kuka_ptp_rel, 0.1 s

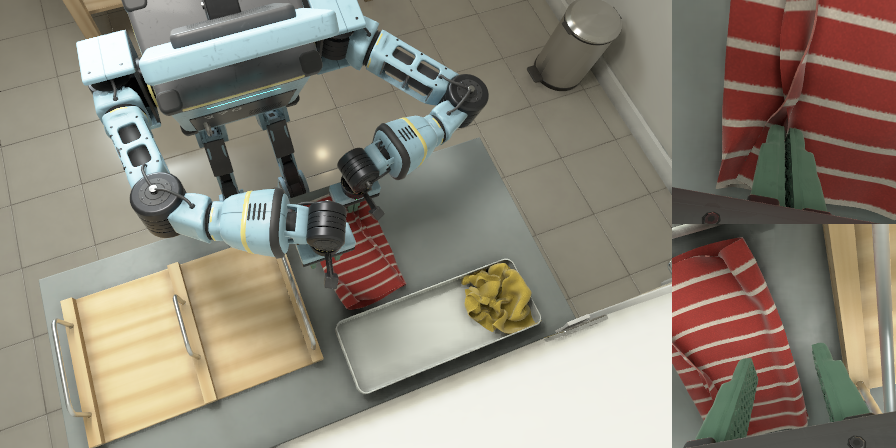R joints 127 -1 -89 64 -80 95 -114, 538 52 146, 0 0 -100, 0 -100 0, 44. L joints 106 47 -83 126 84 -94 79, 399 179 23, 0 0 -100, 0 -100 0, 2. Torso joints 413. Base. Camera 828 -75 1205, -32 16 -94, 35 94 4

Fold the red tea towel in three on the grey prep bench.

L: PTP_REL {A1 0.08, A2 0.17, A3 0.10, A4 0.05, A5 0.15, A6 -0.08, A7 -0.12}
L: GRIP(0.0)
